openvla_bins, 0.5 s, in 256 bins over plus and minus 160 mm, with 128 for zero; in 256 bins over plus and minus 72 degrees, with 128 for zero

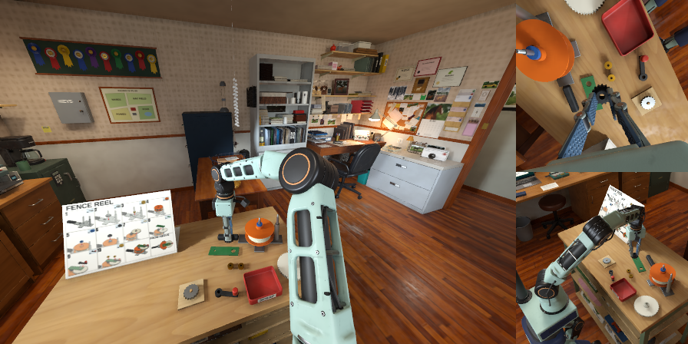R -123 259 727, 0 92 39, -1 39 -92, 25. Camera 683, 0 -92 -39

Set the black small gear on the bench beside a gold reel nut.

95 194 127 128 128 128 25
